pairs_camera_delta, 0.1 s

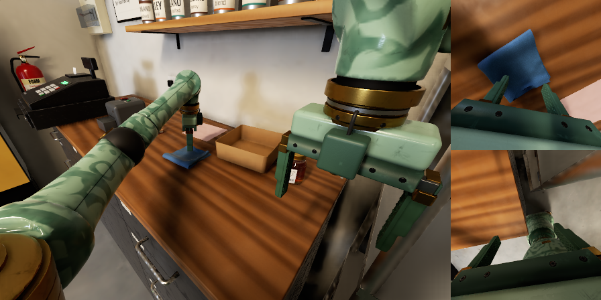R 127 74 237, 0 87 49, 74 33 -58, 110. L -133 -28 705, -8 85 53, -18 -53 83, 68. Camera 1269, 0 -87 -49

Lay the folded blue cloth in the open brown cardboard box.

R: position x=+0 y=+0 z=+0 | L: position x=-1 y=-4 z=+4 rotation rx=+1.0 ry=+11.4 rz=+9.2
